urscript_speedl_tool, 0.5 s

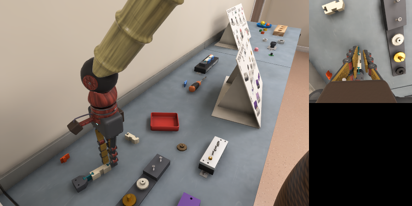R -121 489 426, -1 100 0, 66 1 -75, 15. Camera 537, 1 56 83, 100 -2 0

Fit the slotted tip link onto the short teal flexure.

speedl(in_tool([0.095, -0.049, -0.046, 0.00, 0.00, -1.48]), a=5)
rq_move(185)
